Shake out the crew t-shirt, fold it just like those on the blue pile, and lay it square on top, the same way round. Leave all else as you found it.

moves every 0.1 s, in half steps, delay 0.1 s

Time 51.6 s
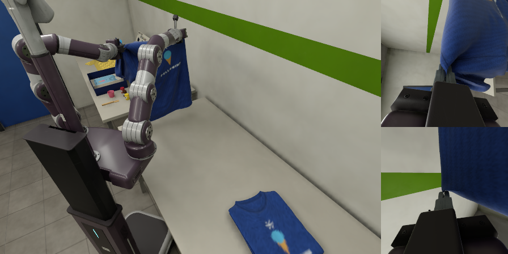C539 R483605600519522596403521514001e454590477 L404605551512523597501597477007e347568453

R534576437485498496500 L529570442483502496500
R532574441483500496500 L530570441483502496500
R533574443483500496500 L533570443483502496500
R533572443485500496500 L535572443483502496500
R533570443485500496500 L535574443483502494500
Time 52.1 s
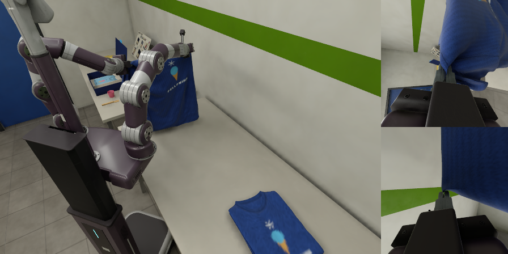C539 R492625584519533593404526510001e456593467 L412624536514536592504593464007e351569456

R532570441485500496500 L535574443483502494500
R532568441485500496500 L534574441483502496500
R533568443485500496500 L534574441483502496500
R535570445485500496500 L534572441481502496500
R533572445485500496500 L535572443481502496500
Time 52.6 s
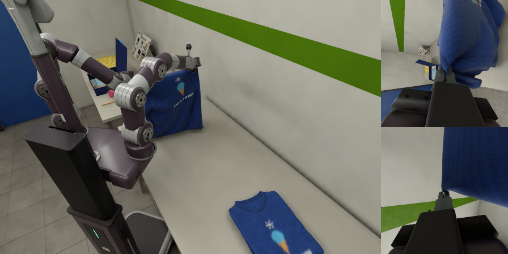C539 R502643569520543588405530507001e458598460 L421643521516547587508587451007e362570458

R533572445485500496500 L533570443483502496500
R533572443485500496500 L532570441483502494500
R531570443485500496500 L532572439481502494500
R531570443485500494500 L532572439481502496500
R529570444485500494500 L532572439483502496500
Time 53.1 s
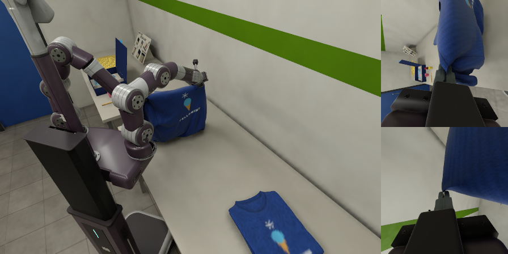C539 R511663555522554582406534503001e462603456 L431662506519559578510578439007e377575457

R529572442485500496500 L534572441483502494500
R531572443485500496500 L534572441483502494500
R526560452487500496500 L528560450483502496500
R518538465490500497500 L519544463488502498500
R507520479 L509524479492502497500
